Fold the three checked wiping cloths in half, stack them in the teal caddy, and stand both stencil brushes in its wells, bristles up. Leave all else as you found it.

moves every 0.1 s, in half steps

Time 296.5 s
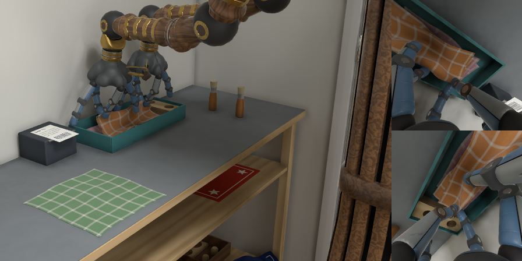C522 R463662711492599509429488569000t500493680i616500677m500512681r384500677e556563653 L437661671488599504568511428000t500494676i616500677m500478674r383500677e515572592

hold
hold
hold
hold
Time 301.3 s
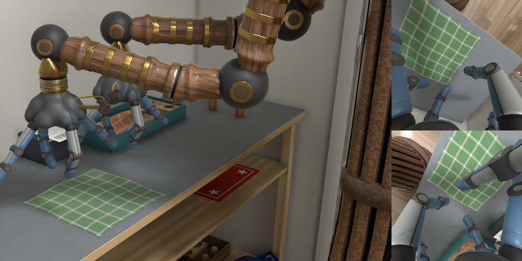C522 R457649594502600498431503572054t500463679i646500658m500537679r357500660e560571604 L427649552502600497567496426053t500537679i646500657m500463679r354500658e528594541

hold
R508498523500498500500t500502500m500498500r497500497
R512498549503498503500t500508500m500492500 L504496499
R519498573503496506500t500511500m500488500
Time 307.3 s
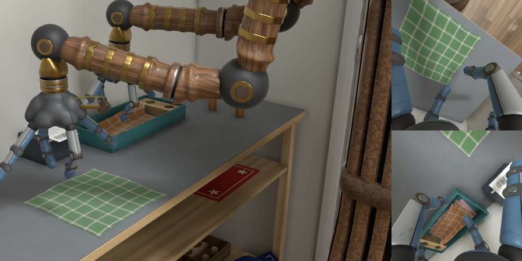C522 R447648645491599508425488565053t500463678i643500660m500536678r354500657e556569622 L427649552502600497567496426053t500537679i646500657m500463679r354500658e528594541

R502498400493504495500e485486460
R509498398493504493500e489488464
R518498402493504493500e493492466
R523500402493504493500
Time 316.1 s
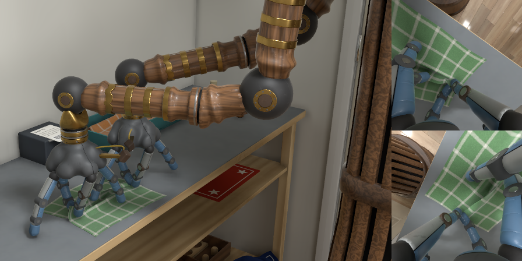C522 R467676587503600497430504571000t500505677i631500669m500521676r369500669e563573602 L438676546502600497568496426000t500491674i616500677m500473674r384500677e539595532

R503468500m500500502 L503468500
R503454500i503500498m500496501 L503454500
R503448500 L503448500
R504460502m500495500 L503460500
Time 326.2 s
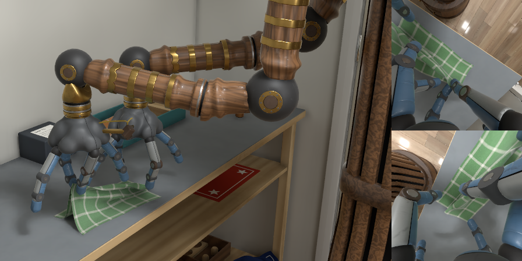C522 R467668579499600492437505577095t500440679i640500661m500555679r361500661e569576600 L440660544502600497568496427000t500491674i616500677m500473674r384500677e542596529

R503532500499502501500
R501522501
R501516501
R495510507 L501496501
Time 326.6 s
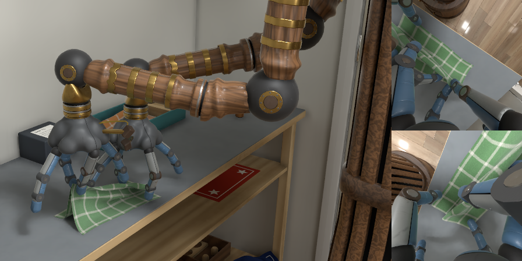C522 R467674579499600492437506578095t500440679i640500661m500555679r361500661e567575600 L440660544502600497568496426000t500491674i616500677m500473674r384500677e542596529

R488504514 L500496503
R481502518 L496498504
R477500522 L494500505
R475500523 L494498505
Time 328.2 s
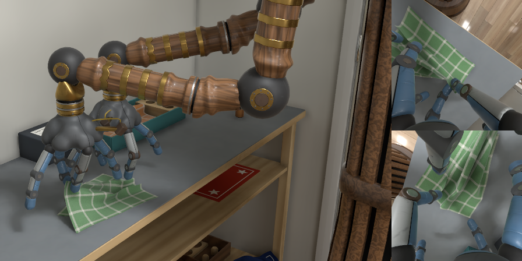C522 R454666591499600494435504576095t500440679i640500661m500555679r361500661e555566604 L436660547502600497568496426000t500493675i614500678m500474675r385500677e538595533

R543468479507486493500 Lm500517491
R530480486506490495500 Lt500488492
R513492493 Lt500487491m500518490
Lm500519489
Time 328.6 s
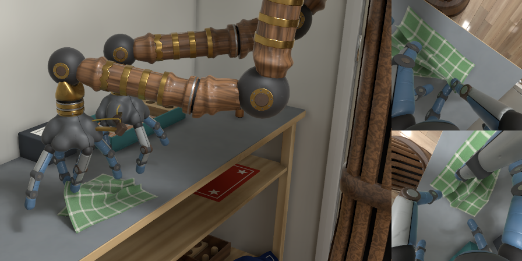C522 R459661588502600497430504571095t500440679i640500661m500555679r361500661e560570602 L436660547502600497568496427000t500493675i615500677m500474675r385500677e538595533

Lt500486491m500520489
Lt500485490m500521488
hold
Lt500484489m500522487
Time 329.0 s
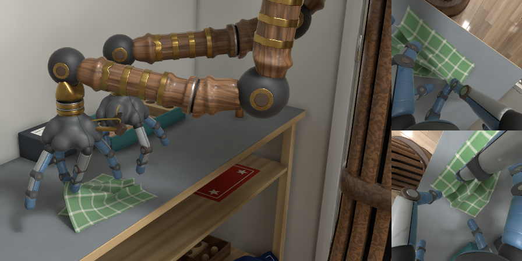C522 R459661588503600497430504571095t500440679i640500661m500555679r361500661e559570602 L436660547502600497568496426000t500493675i615500677m500474675r385500677e538595533

Lm500523487
Rt500505500i506500497m500495500r493500496 Lt500483488m500524486
R503502500t500510500m500489500 Lt500482487m500525485
R504506499t500512500m500488500 Lm500526485
R504506499t500512500m500488500r499500500 Lt500481487m500527484
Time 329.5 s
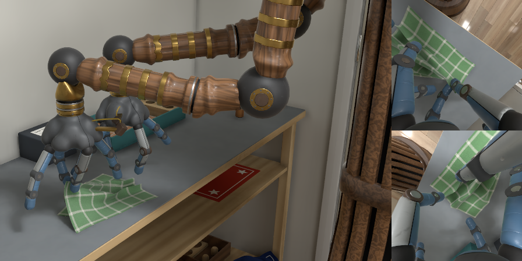C522 R459662588503600497430504571082t500447679i647500657m500548679r354500657e559570602 L436660547502600497568496427000t500492675i615500677m500474675r385500677e538595533

R504504499t500512500m500488500 Lt500480486m500527483
R504504499t500512500m500488500 Lt500480485m500528482
R504506499t500512500m500488500 Lt500480485
R504506499t500512500m500494500 Lt500479484m500530481
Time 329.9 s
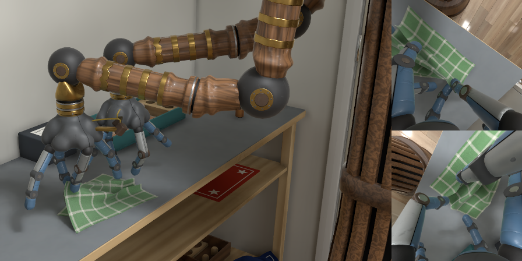C522 R460664588503600497430504571049t500464679i645500659m500533679r354500657e559570602 L436660547502600497568496427000t500492675i615500677m500474675r385500677e538595533

R504504499t500505500m500495500 Lt500478484
R504504499t500505500 Lt500478483m500531480
R503506497t500503498i500500499m500492497r501500501 Lt500477483
R503506497t500501500i501500499m500499500r501500500 Lt500477482m500532479
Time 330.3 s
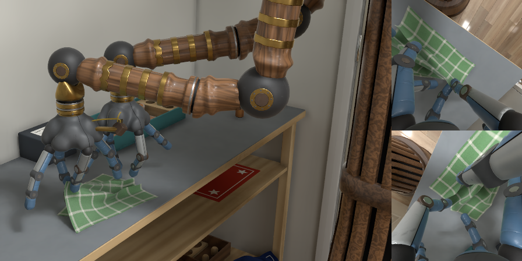C522 R460666587503600497430504571036t500472679i644500659m500527679r354500657e559569602 L436660547502600497568496427000t500492675i615500677m500474675r385500677e538595533

R504506499t500501500i503500497 Lt500476482m500533478
R504504499t500500501m500503501r499500499
R504504499i504500496r497500497
R504504499r497500497
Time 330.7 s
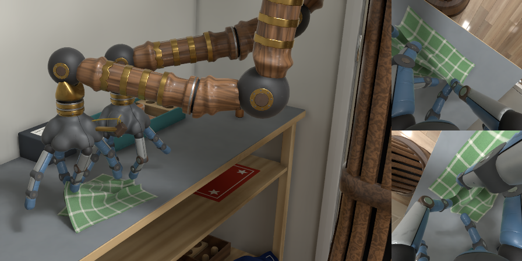C522 R460667587503600497430504571036t500472679i644500660m500528679r358500661e558569602 L436660547502600497568496427000t500492675i615500677m500474675r385500677e538595533

R504504499r495500496
Ri503500497r497500497
Ri503500497
Rr496500496
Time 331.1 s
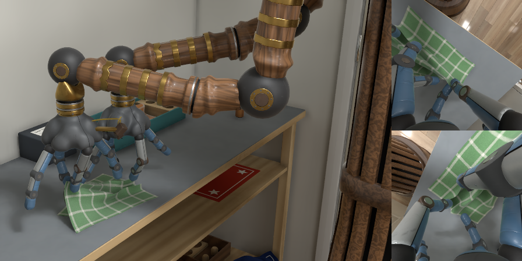C522 R460668587503600497430504571036t500472679i643500661m500528679r358500661e558569602 L436660547502600497568496427000t500492675i615500677m500474675r385500677e538595533

Rr497500497
R503504500i503500497r497500497
R503512500r497500497
R503520500r497500497
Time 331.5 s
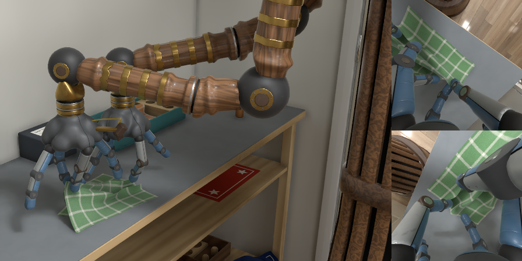C522 R460670587503600497430504571036t500472679i641500662m500528679r360500663e557568602 L436660547502600497568496427000t500492675i615500677m500474675r385500677e538595533

R504524502i503500497r494500495
R504522502
R503518500i503500497r495500496
R503512500i503500497r497500497
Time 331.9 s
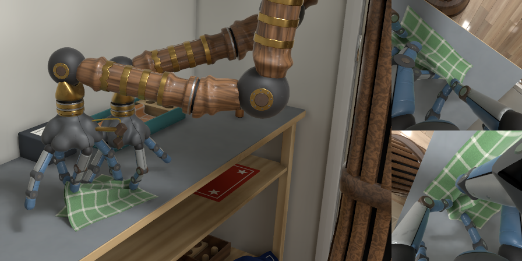C522 R460674587503600497430504571036t500472679i640500663m500528679r356500659e555566602 L436660547502600497568496427000t500492675i615500677m500474675r385500677e538595533

R504506502i503500497
Ri503500497
hold
R506500500m500501501
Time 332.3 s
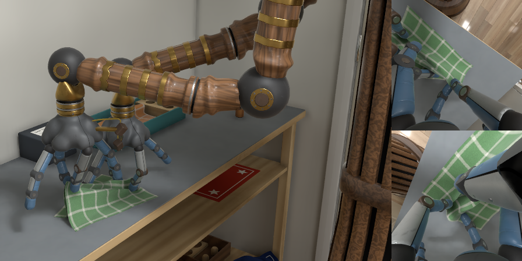C522 R460675587503600497430504571035t500472679i637500665m500527678r354500658e554566602 L436660547502600497568496426000t500492675i615500677m500474675r385500677e538595533

hold
R509500497t500505500i509500492m500497501 L504498499
R516500494m500496500 L509498495
R520502492t500505500m500495500 L512498495
R522504491t500505500m500499499 L512496495
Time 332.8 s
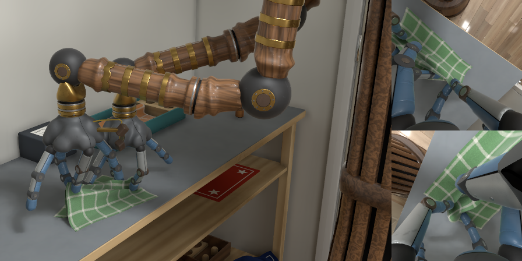C522 R461675586502600498430503571029t500477679i641500662m500526679r354500658e557568602 L437660546502600497568496426000t500492675i615500677m500474675r385500677e539595532

R519504491t500504500 L509496495
R519504491t500504500 L509498495
R517502492t500504501 L509500495
R516502494t500504501m499499500 L509498495
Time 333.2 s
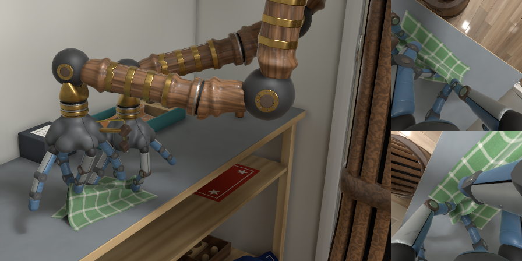C522 R464675584502600498430503571025t500484678i641500662m501528679r354500658e560570601 L439660545502600497568496426000t500492675i615500677m500474675r385500677e540596531

R516504494t500504501 L507498496
R516504494t500505500 L509498497
R514504495t500505500
Rt500505500 L504498499
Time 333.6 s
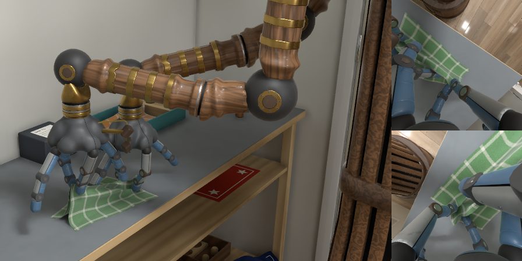C522 R465675583502600498430503571020t500490679i641500662m501530680r354500658e562571601 L440660545502600497568496427000t500492675i615500677m500474675r385500677e541596530

Rt500505500
Rt500505501
Rt500505501
Rt500511494i503500497m499481492r503500502
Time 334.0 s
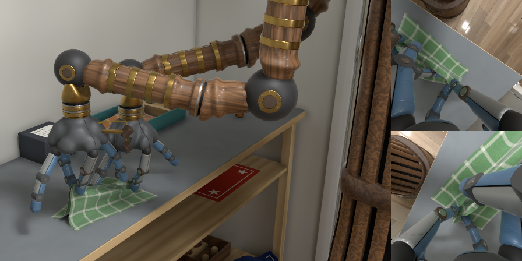C522 R465675583502600498430503571015t500496680i641500662m500530680r354500658e562572601 L440660545502600497568496426000t500492675i615500677m500474675r385500677e541596530

Rt500521483i499500500m500465480r508500506
Rt500529475i496500504m500456469r508500506
Rt500526478i494500505m500462472r508500506
Rt500526479i494500504m500463473r508500506
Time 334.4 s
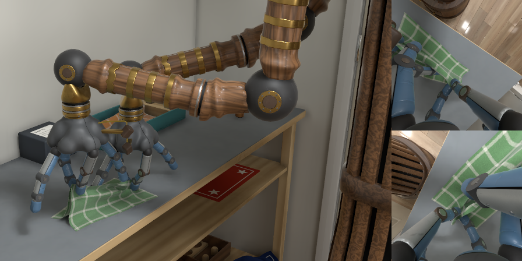C522 R466676583503600497430504571000t500501676i637500665m500520676r361500663e561571601 L440660544502600497568496427000t500492675i615500677m500474675r385500677e541596530

Ri494500504r508500505
Ri495500503r508500505
Ri493500504r508500505
Ri493500504r507500504
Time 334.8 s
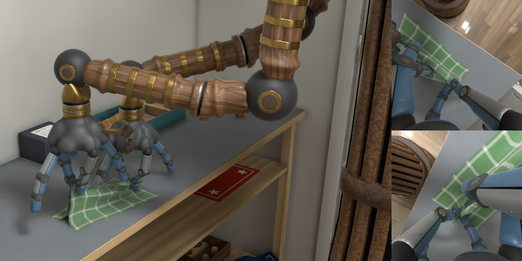C522 R466676583503600497430504571000t500501676i629500670m500520676r372500670e562571601 L440660545502600497568496426000t500492675i615500677m500474675r385500677e541596530

Ri493500504r507500504
Ri493500504r507500504
R503496500r506500503
R503484500i496500502r506500503e500500492
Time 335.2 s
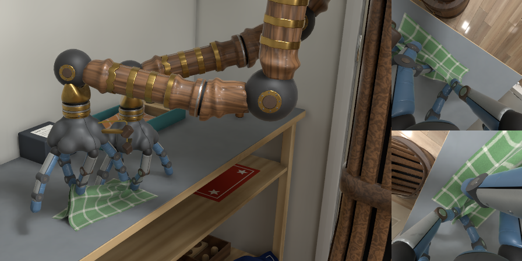C522 R466676583503600497430504571000t500501676i621500675m500520676r380500675e562571601 L440660545502600497568496426000t500492675i615500677m500474675r385500677e541596530

R504470502e507504490
R504456499i498500501r503500502
R503448500i498500501
R503448500
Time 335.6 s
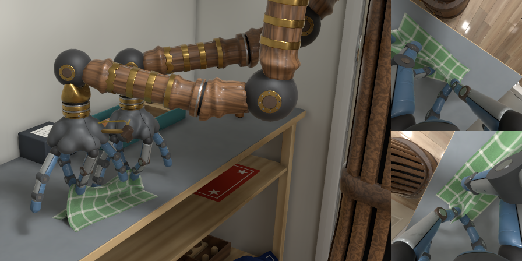C522 R466667583502600497430504571000t500501676i619500676m500520676r384500677e565574600 L440660544502600497568496427000t500492675i615500677m500474675r385500677e541596530

R503452500
R503470500
R503488500
hold
